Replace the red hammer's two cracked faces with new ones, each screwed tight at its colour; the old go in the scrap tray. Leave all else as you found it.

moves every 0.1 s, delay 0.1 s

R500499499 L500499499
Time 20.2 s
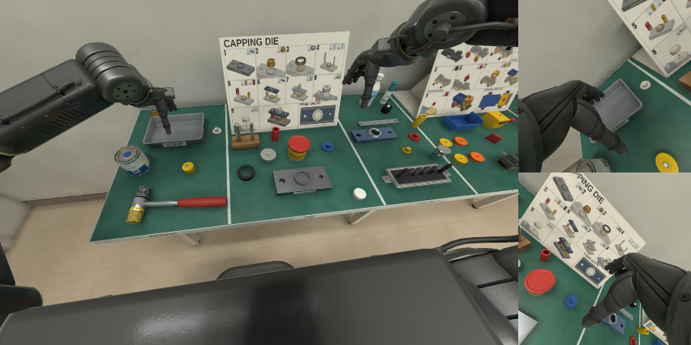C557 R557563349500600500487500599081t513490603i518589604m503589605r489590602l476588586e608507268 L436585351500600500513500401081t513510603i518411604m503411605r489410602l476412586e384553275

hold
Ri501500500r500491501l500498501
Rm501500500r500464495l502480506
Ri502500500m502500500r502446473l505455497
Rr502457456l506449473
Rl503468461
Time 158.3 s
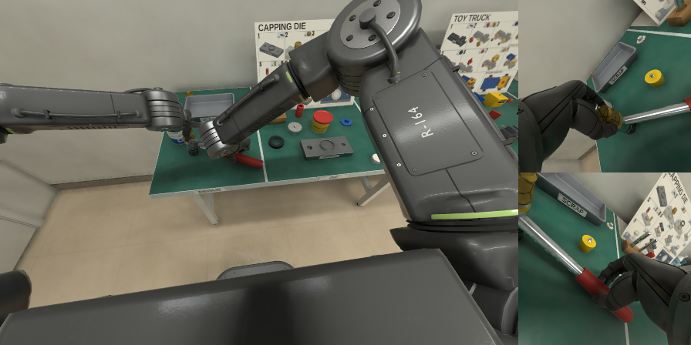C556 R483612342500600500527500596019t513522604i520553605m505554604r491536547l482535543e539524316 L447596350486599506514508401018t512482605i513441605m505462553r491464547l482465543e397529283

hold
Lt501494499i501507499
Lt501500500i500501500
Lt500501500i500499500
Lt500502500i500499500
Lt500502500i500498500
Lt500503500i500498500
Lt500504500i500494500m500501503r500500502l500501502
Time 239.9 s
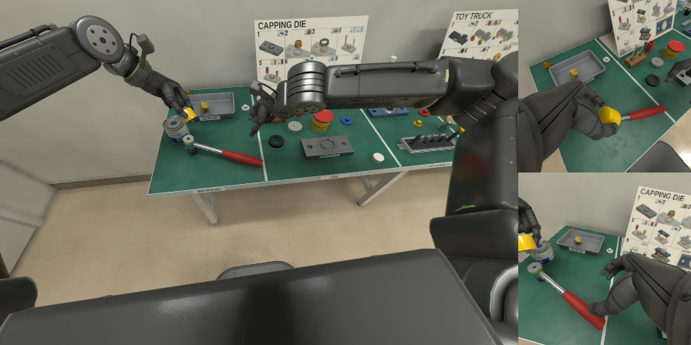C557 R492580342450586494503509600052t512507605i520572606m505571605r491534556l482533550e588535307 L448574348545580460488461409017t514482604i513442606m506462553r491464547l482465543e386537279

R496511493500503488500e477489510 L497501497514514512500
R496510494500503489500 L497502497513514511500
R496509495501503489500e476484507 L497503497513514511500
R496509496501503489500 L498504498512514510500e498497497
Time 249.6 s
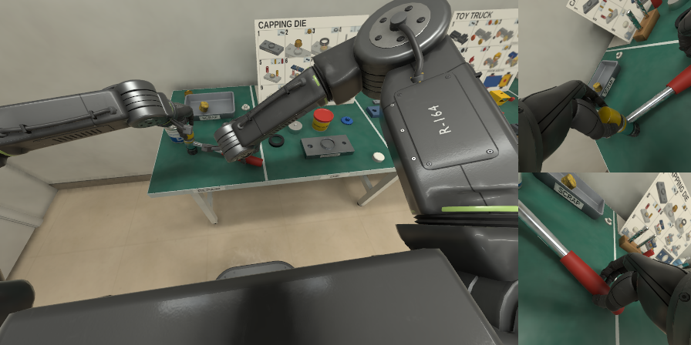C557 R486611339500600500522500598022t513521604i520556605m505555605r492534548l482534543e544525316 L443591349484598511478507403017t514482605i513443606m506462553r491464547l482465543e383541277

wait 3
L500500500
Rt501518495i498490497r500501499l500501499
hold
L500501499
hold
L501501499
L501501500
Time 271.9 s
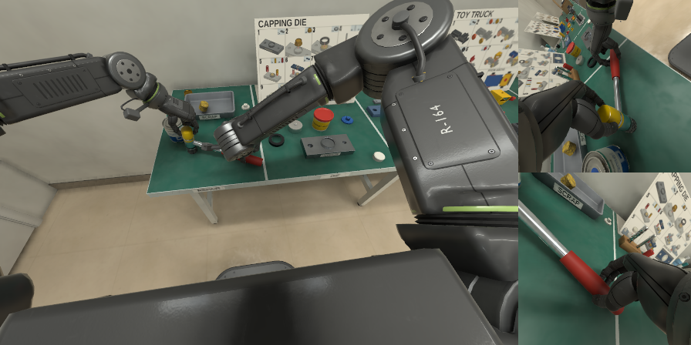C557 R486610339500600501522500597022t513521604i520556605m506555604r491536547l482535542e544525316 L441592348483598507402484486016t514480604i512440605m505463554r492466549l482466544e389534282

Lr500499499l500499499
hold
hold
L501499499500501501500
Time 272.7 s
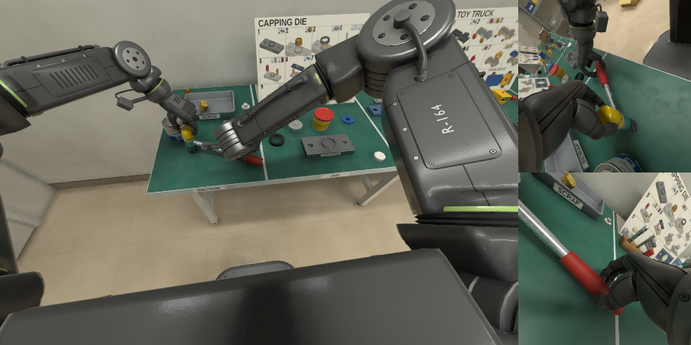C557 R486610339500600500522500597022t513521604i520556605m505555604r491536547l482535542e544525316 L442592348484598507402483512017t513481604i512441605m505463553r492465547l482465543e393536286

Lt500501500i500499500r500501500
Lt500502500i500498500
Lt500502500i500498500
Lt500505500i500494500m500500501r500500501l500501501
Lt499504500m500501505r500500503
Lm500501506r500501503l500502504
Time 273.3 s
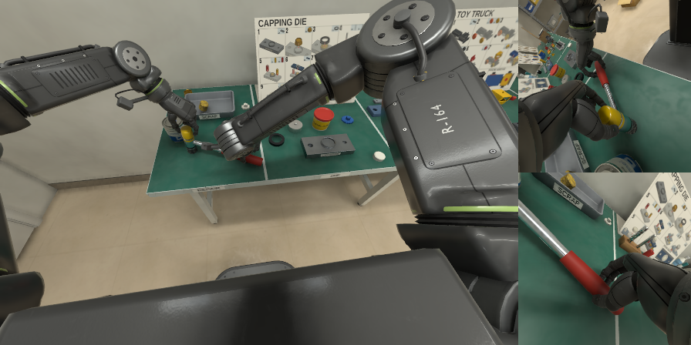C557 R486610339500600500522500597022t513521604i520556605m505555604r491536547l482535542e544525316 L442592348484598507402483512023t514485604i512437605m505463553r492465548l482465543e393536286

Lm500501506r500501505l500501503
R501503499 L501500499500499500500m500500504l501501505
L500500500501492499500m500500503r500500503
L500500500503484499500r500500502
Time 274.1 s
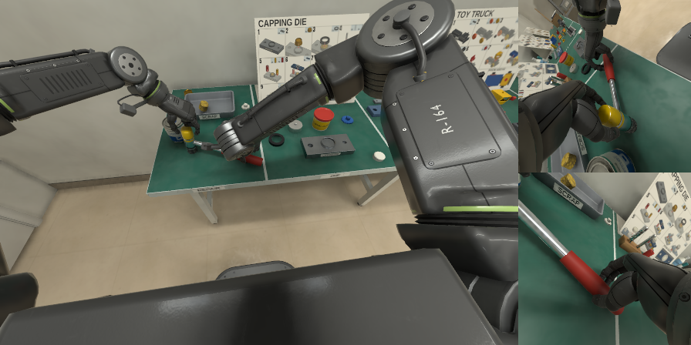C557 R486610339500600500522500597022t513521604i520556605m505555604r491536547l482535542e544525316 L442592349483598507402484489027t513488604i512434605m505464562r492467555l482467549e390534282

L501499499510443496500
L502499498511440495500e495478487
R501502499 L503499498511440494500
L503498499511441494500
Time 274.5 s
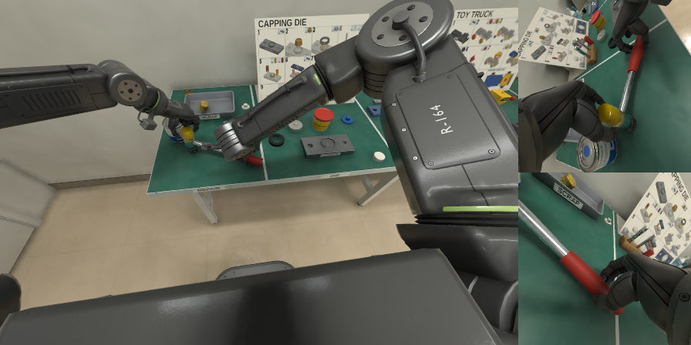C557 R486610339500600500522500597022t513521604i520556605m505555604r491536547l482535542e544525317 L441593349481598506425489435027t513488604i512434605m505464562r492467555l482467550e386527276

L503498500511446495500
R501503499 L502497501511453496500
L502498501508467497500
hold
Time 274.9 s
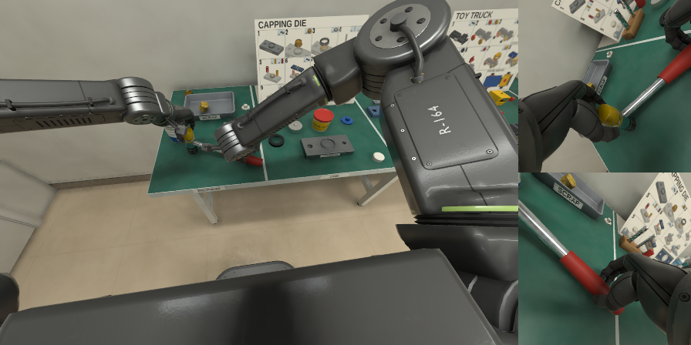C557 R486611339500600500522500597022t513521604i520556605m505555604r491536547l482535542e544526317 L441593349483598506475501403027t513488604i512434605m505464562r492467555l482467550e387526277

hold
R501502499 Lt500497500i500503500
Lt500495500i500505500
Lt500495500i500505500
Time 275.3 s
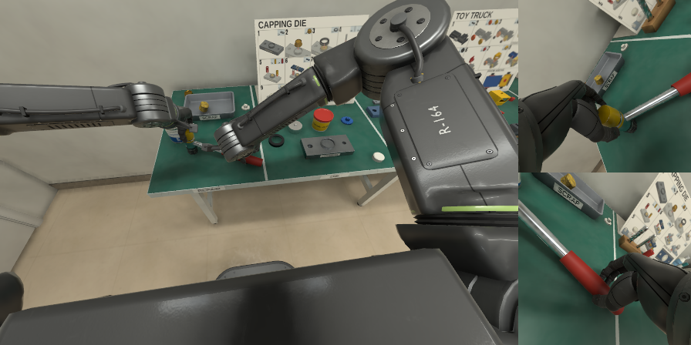C557 R486611339500600500522500597022t513521604i520556605m505555604r491536547l482535542e544526317 L442593349484598507490506401027t513488604i512434605m505464562r492467555l482467550e388527279

Lt500496500i500505500
Lt500496500i500505500
Rt502519494i499492498m499493498 Li500506500
L501499500500502501500t500501500i501502500
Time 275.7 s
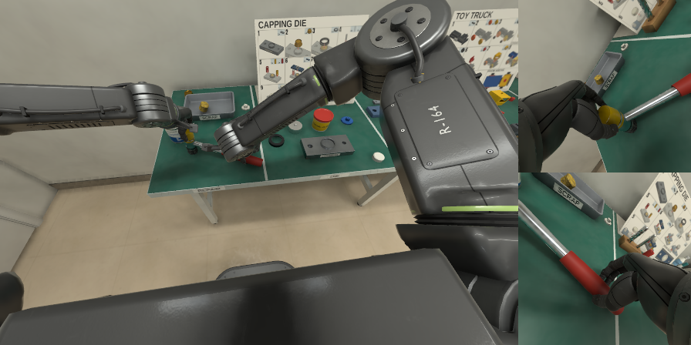C557 R486611339500600500522500597022t513521604i520556605m505555604r491536547l482535542e544526317 L442593349484598507491505401019t513483604i512439606m505464562r492467555l482467550e388527279

L501499499498511501500t500495499i501506498
L500500499496522502500t501489498i502511497m500500498r500500498l500500498e495497492
L500500499494535502500t501486497i502514496m500500497
L500499499492545503500r500500497l501500498
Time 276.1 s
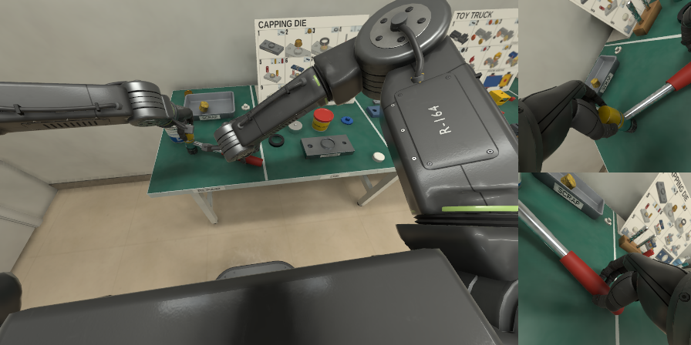C557 R486611339500600501522500597022t513521604i520556605m505555605r491536547l482535542e544526317 L442593349483598506477502403017t513482604i513441605m505464561r492467554l482467549e388526278

L501499500492551503500m500500497l501500498
L501499501492553503500r500500498
L501499501492554502500m500500497r500500498l500500498
L500499500492555502500r500500498l500500498
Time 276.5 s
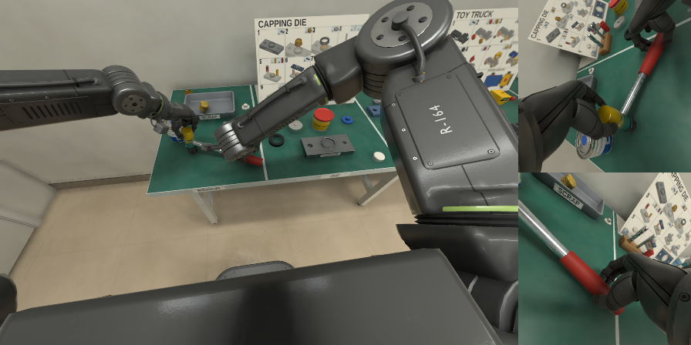C557 R486610339500600501522499597022t513521604i520556605m505555605r491536547l482535542e544525317 L442593349482598506431492428016t514481604i513441605m505464557r492467551l483467547e386526276

L501499500491555502500
L501499500491555502500i501514497m500500498r500500498l500500498e516520524
L501499499492550502500
L502499499493543501500
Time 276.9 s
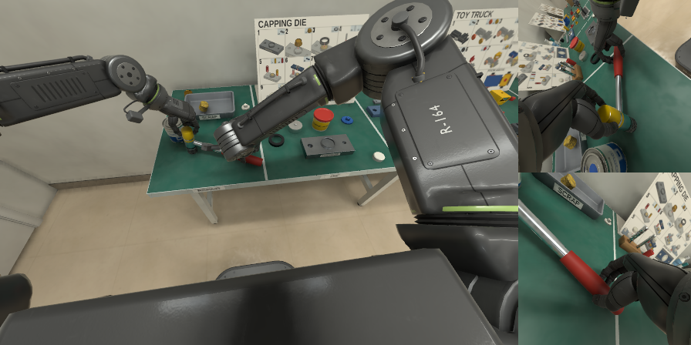C557 R486610339500600501522500597022t513521604i520556605m505555605r491536547l482535542e544525317 L441593349482598507403484479016t515480604i513440605m505464555r492467549l482467544e388533280

R501503499 L502499498495529501500t498490498m500499498r500499499l500499499
hold
hold
R501502499
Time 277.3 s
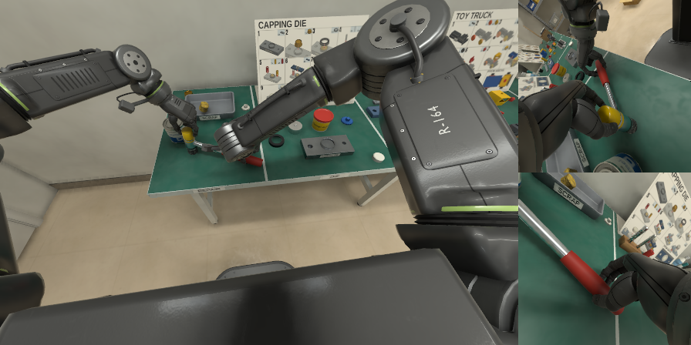C557 R486611339500600501522500597022t513521604i520556605m505555605r491536547l482535542e544526316 L442593348484598507402483511017t514481604i512441605m505463553r492466548l482466543e392537286

Lt499488497r499499499l500499499
hold
Lt499490498i502510498r500499500
Lt500497499i501503499r500500501l500501500
Lt500501500i500499500r501501501
Lt500501500i500499500l500501501
Lt500502500i500498500
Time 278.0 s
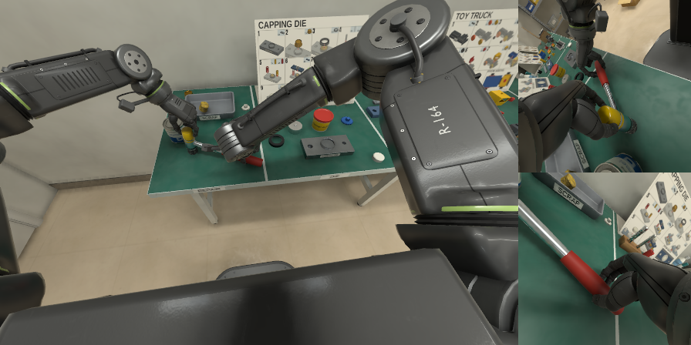C557 R486611339500600500522500597022t513521604i520556605m505555605r491536547l482535542e544526317 L442593348484598507402483512019t514483604i512440605m505463553r492466548l482466543e393537286

Lt500502500i500498500
Lt500505500i500494500m500500502r500500501l501500501
Lm500501505r499500503l501501502
Lt499503500m500500505r499501503l500501504
Lm500500505r499500505
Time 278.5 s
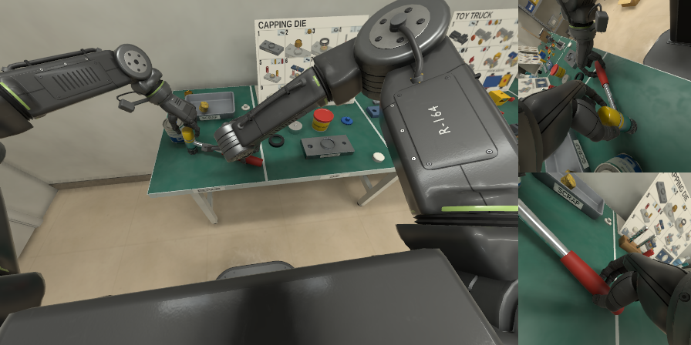C557 R486611339500600500522500597022t513521604i520556605m505555605r491536547l482535542e544526317 L442593348484598507402483512026t513488604i512434605m505463556r492466550l482467545e393537286

L500500500500499500500m500500505l500500502
L500500500501493499500l500500501
L500500500502485499500r500500502l501500501
L501500499504475498500m500500501l500500501e488493486
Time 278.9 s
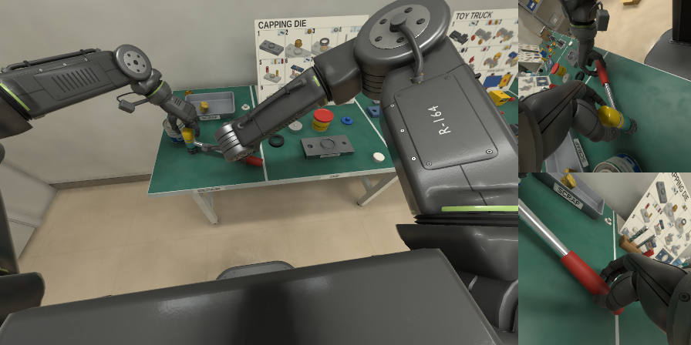C557 R486611339500600500522500597022t513521604i520556605m505555605r491536547l482535542e544526317 L441593348484598507402483508027t513488604i512433605m505463561r491466554l482467548e392537286

L501500499506466498500l500500501
L501499499508456497500l500500502
L500499499509448497500
L501499498510443496500
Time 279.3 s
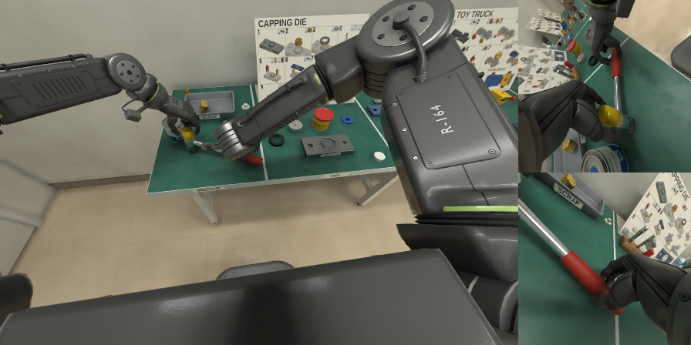C557 R486610339500600500522500597022t513521604i520556605m505555605r491536547l482535542e544525316 L441593349482598507406485470027t513488604i512433605m505463562r491466555l482467550e388533281

L502499498510441495500e495478487
L503498498511440494500
L503498499511441494500
R501503499 L503497500512445495500
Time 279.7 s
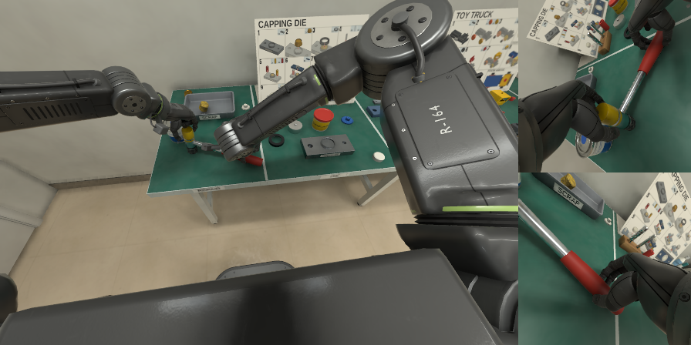C557 R486610339500600500522500597022t513521604i520556605m505555605r491536547l482535542e544526317 L441593348482598505443494418027t513488604i512433605m505463562r491466555l482467550e386527276

L502497501511453496500
L501497501508468498500
L501498501504482499500
hold
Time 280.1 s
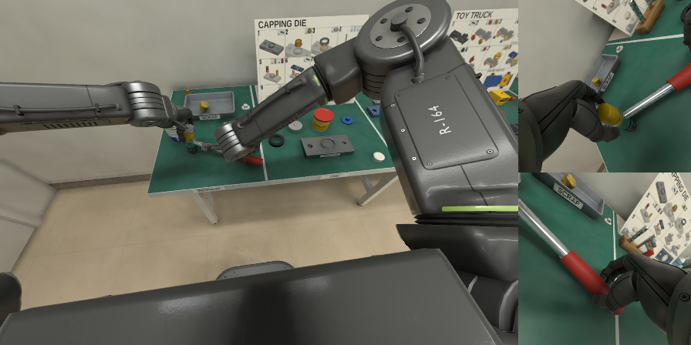C557 R486610339500600500522500597022t513521604i520556605m505555605r491536547l482535542e544526317 L441593349484598507486505401027t513488604i512433605m505463562r491466555l482467550e388526278

R501502499 Lt500497500i500503500
Lt500495500i500505500
Lt500495500i500505500
Lt500496500i500505500
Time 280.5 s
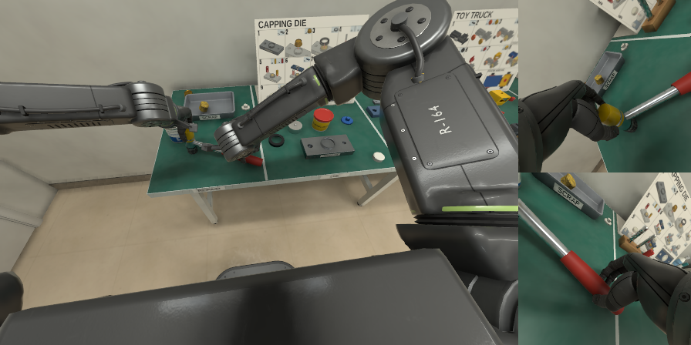C557 R486610339500600500522500597022t513521604i520556605m505555605r491536547l482535542e544526317 L441593349484598507490505401023t513485604i512436605m505463562r491466555l482467550e388526279

Lt500496500i501506500
Lt500496500i501500500
Lt500496500i500499500
Rt501518495i498491498m500492497 Lt500499500i500505499
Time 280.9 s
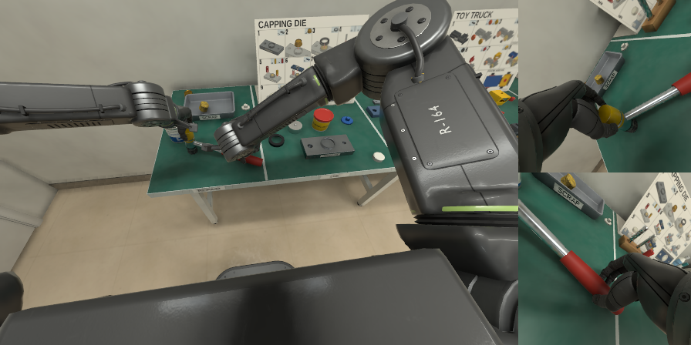C557 R486610339500600501522500597022t513521604i520556605m505555605r491536547l482535542e544526317 L441593349484598507490505401018t513481604i513438606m505463562r491466555l482467550e389526279

Lt500495499i501513498m500500499r500500499l500500499
Lt501490497i502517496m500500497r500500497l501500498
L501500499500502500500t501487497
L501500499499511501500t501486497m500500497l501500498
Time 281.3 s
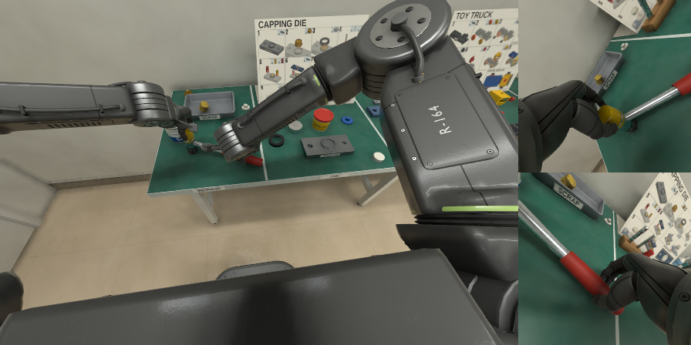C557 R486610339500600501522500597022t512521604i519556605m505555604r491536547l482535542e544526317 L441593349484598507490505401017t513481604i513441605m505463560r491466554l482467549e389526279

L501500499496522502500m500500497r500500498l501500498
L501500499494535502500r500500498e493497490
L501500499492545503500i502514497m500500497r500500498l500500498
L501500500492551503500
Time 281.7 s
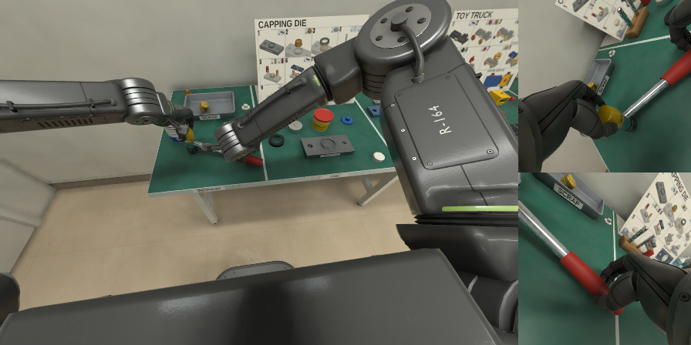C557 R486610339500600501522499597022t512521604i519556605m505555604r491536547l482535542e544526317 L442593349483598506466500406016t513481604i513441605m505463557r492466551l483467547e387526277

L500500500492553503500m500500498r500500498l500500498
L501500501492554502500
L501500501491555502500m500499498r500499498l500499498
L501500500491555502500
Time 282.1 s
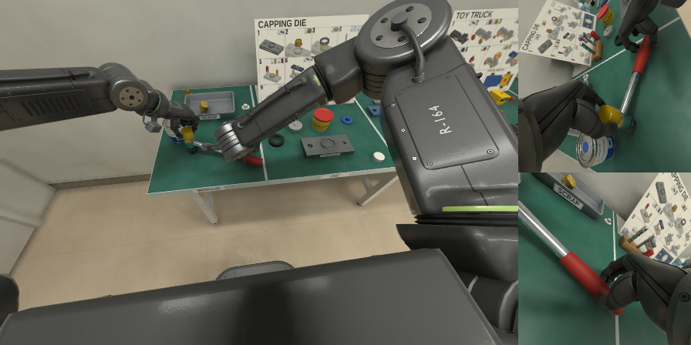C557 R485610339500600501522499597022t512521604i519556605m505555604r491536547l482535542e544526317 L441593349482598506421490439016t514481604i513441605m505463555r492467549l482467545e386527276

L501500499491555502500
L501500499492550502500e520516525
L501500499493543502500t499487497i502515496r500499499l500499499
L502500499495529501500
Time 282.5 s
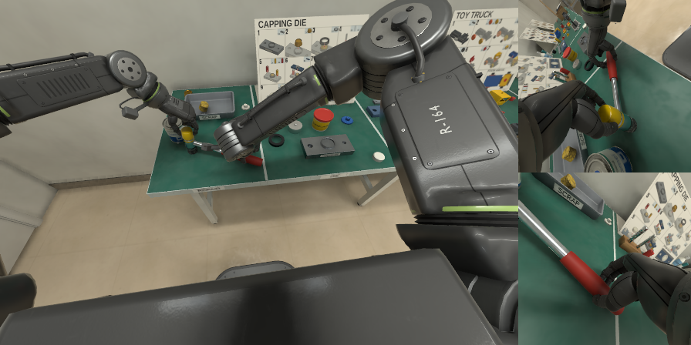C557 R485610339500600501522499597022t512521604i519556605m505555604r491536547l482535542e544526317 L441593349483598507402484492016t514480604i513441606m505462553r492466548l482466543e389535282

hold
hold
hold
hold
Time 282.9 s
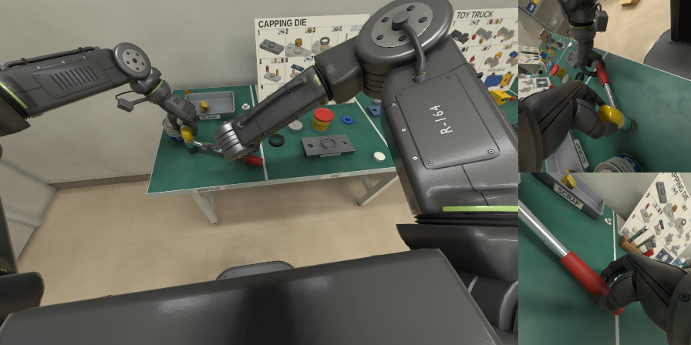C557 R486610339500600501522500597022t512521604i519556605m505555604r491536547l482535542e544525316 L442592348484598507402483512017t514481604i513441605m505462553r492465548l482465543e393536286

hold
Lt499490498i501511498r500499499
Lt500497499i501504499r500499500
Lt500501500i500499500r500501500
Lt500501500i500499500r500501500
Lt500501500i500498500
Lt500502500i500498500
Lt500505500i500494500m500500501r500500501l500500501
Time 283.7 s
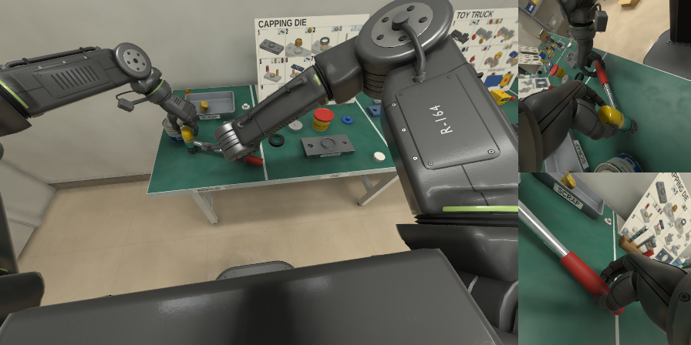C557 R486610339500600501522500597022t512521604i519556605m505555604r491536547l482535542e544525316 L442593348484598507402483512020t513484605i513439605m505462553r492465547l482465543e393536286

Lt500505500m500501505r500501503l500501503
Lm500500505l500502505
Lt499501500m500500505r500501505
L500499499500499500500m500500505r500500504
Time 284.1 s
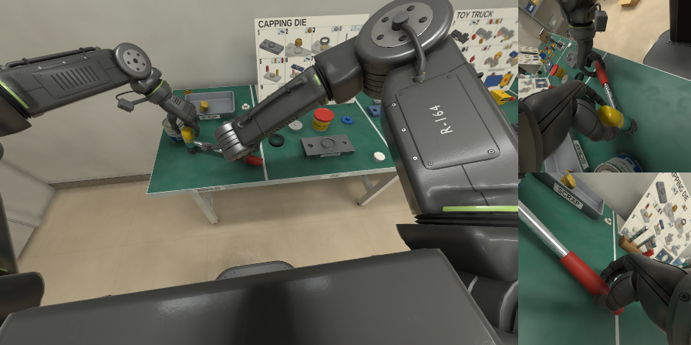C557 R486610339500600500522500597022t512521604i519556605m505555604r491536547l482535542e544525316 L442593348484598507402483512027t513488605i513434605m505463558r492466550l482467546e393536286

Rm500494498 L500499499501493500500l501500501
L500500500502484499500r500500503l501500501
L501500500504475499500r500500502l500500501
L501499500506466498500l500500502e485490483
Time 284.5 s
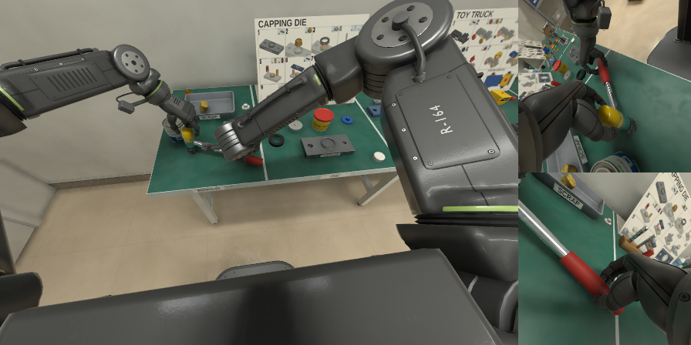C557 R486610339500600500522500597022t512521604i519556605m505555605r491536547l482535542e544525316 L441593348484598506401483502027t512488605i513434605m505463562r492466555l482467548e392536285

L501499499508456497500
L501499499509448496500
L501499498510443496500e492472481
L502499498510441495500e496477487
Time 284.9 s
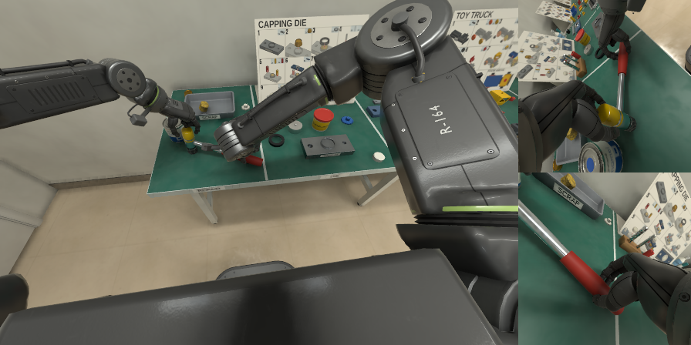C557 R486610339500600500522500597022t512521604i519556605m505555605r491536547l482535542e544526316 L441593349482598506412487455027t512488605i513434605m505463562r492466555l482467550e387532279

L503499498511440495500
L503498499512441494500
L503498500512445495500
R501503499 L502497502511453496500
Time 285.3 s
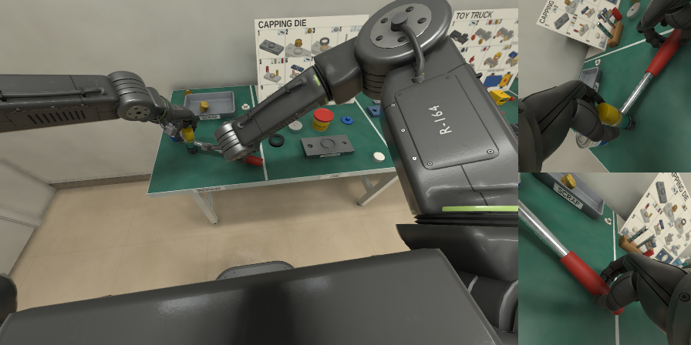C557 R486610339500600500522500597022t512521604i519556605m505555605r491536547l482535542e544526317 L441594348482598505456497410027t512488605i513434605m505463562r492466555l482467550e386526276

L502497502508468497500
hold
R501502499 L501499500502492500500
Lt500497500i500503500
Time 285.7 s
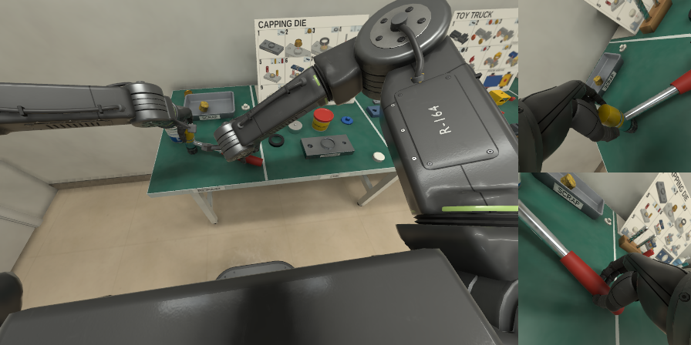C557 R485610339500600500522500597022t512521604i519556605m505555605r491536547l482535542e544526317 L441593349484598507489505401027t512488605i513434605m505463562r492466555l482467550e388526279

Lt500495500i500505500
Lt500495500i500505500
L501499499500500500500t500495500i500505500
Lt500496500i500505500
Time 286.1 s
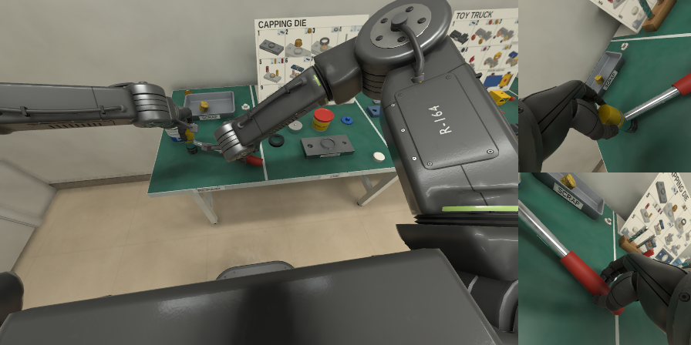C557 R486610339500600500522500597022t512521604i519556605m505555605r491536547l482535542e544526317 L442593349483598507491506401021t513484605i513438605m505463562r492466555l482467550e389526279

Lt500496500i500501500
L501500500499502500500t500498499i500504499
L500500500498511501500t501493498i501509498m500500499r500500499l500500499
L500500500496522502500t501489497i502514496m500500497r500500497l501500498
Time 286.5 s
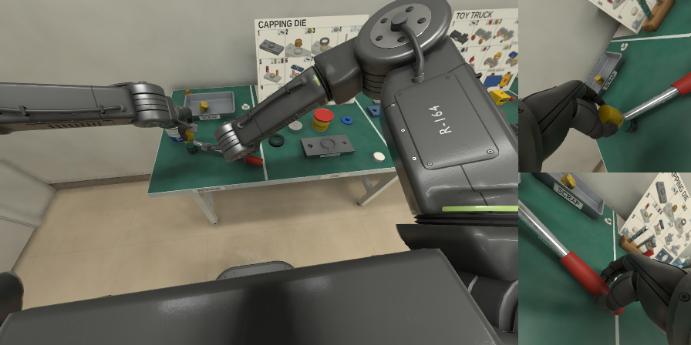C557 R486610339500600500522500597022t512521604i519556605m505555605r491536547l482535542e544526317 L442593349484598507489505401018t512482604i512439605m505463562r492466555l482467550e389526279

L500500499494535502500t501487497i502514496
L500499499492545503500i502514497m500500497l501500498e493497490
L501499499492551503500m500500497r500500498l500500498
L501499500492553503500r500500498l500500498
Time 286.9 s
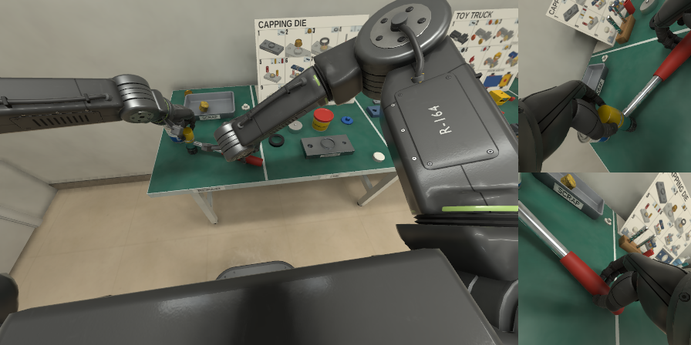C557 R486610339500600501522500597022t512521604i519556605m505555605r491536547l482535542e544526317 L442593349483598506454497411017t513481604i513441605m505463558r492466552l483467547e386526276

L501499501492554502500m500500497r500500498l500500498
L501499501492555502500
L501499500491555502500t499488497m500500498r500500498l500499498
L501499499491555502500m500500498r500500498e516521524
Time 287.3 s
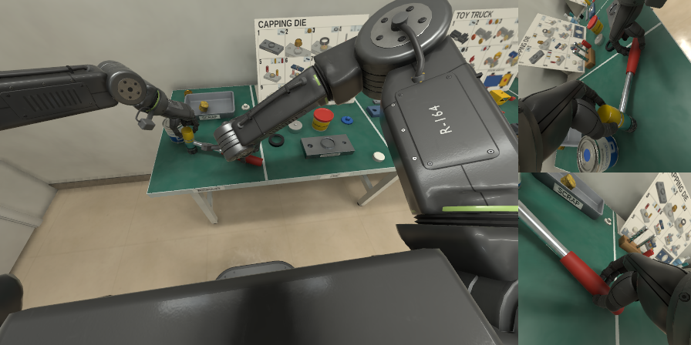C557 R485610339500600501522499597022t512521604i519556605m505555605r491536547l482535542e544526317 L441593349482598507413488452017t514481604i513440605m506463555r492466550l482467545e386530277

L501499499491550502500
L502499499493543502500
L502499499495529501500m500499499r499499499l500499499
hold
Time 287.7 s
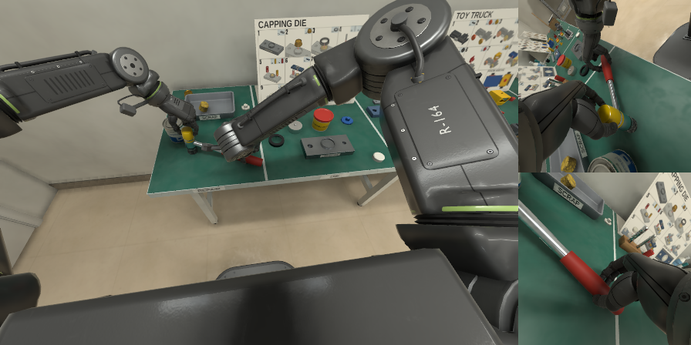C557 R485610339500600500522500597022t512521604i519556605m505555605r491536547l482535542e544526316 L441593349484598507401483503016t513481604i513440605m506463553r492466549l482466544e391536284

hold
hold
Lr500499499
hold
Lt499490498i501510498
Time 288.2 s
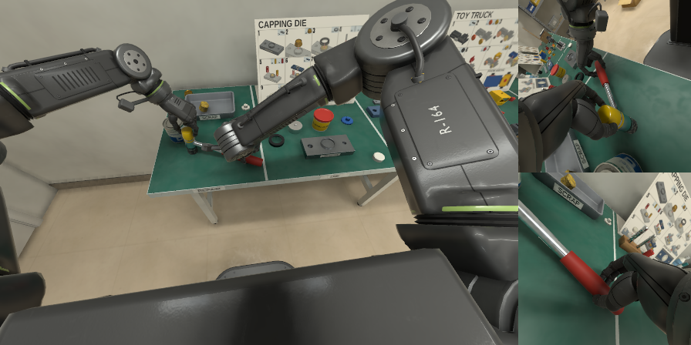C557 R486610339500600500522500597022t512521604i519556605m505555605r491536547l482535542e544526316 L442593348484599507402484512017t513481604i513441605m506462553r491465547l482465543e393537286

Lt500497500i501503500
Lt500501500i500499500r500501501
Lt500501500i500499500
Lt500502500i500498500
Lt500502500i500498500
Lt500505500i500495500m500500501r500500501l500500501
Lt500504500m500501505r500500503l501502502
Lm500502506l500501504
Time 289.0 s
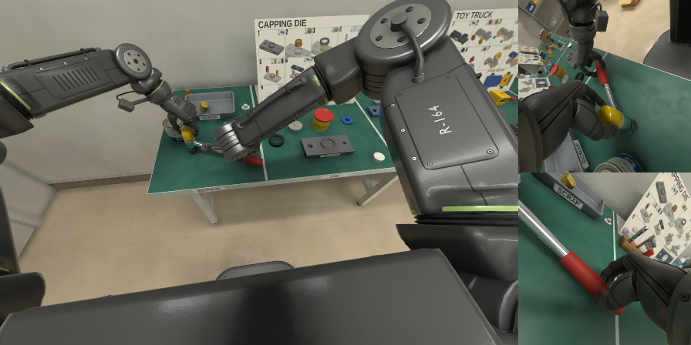C557 R486610339500600500522500597022t512521604i519556605m505555605r491536547l482535542e544526316 L442593348484599507402483512023t513485604i513437606m506462553r492466548l482465543e393537286

Lm500501506r500500505l500501503
L500500499500499500500i500499500m500500505
L500500499501493500500r500500504l500500501
L500500499503484499500r500500502l500500501
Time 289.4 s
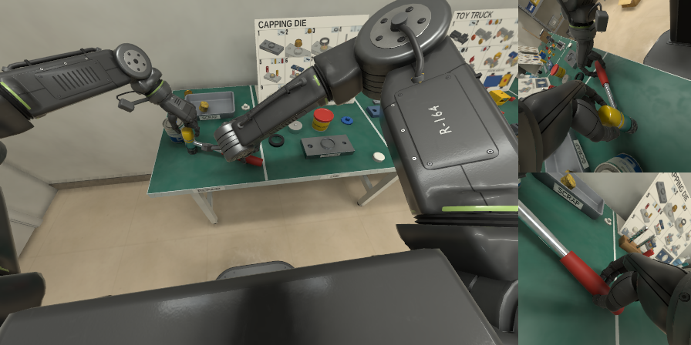C557 R486610339500600500522500597022t512521604i519556605m505555605r491536547l482535542e544526316 L442593348484599507402483512027t513488604i513434605m506464560r492466553l482467547e393537286

L501500499504475499500l500500501e488492486
L501500499506466498500l500500501
L501499499507457497500l500500501
L500499499509448497500l500500501
